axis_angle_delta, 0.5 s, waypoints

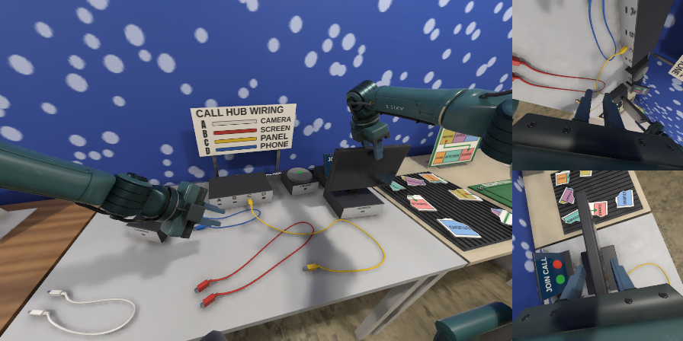R 551 -514 250, -3 -50 -86, -100 7 0, 46. L 444 16 167, 29 -65 -71, 62 -44 65, 21. Base. Camera 117 -18 505, 83 -17 -53, -20 -98 0

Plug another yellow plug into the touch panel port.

right position: -0.1 -0.4 -0.6; rotation: -0.43 -0.47 0.77 0.2
left position: 0.0 0.0 0.0
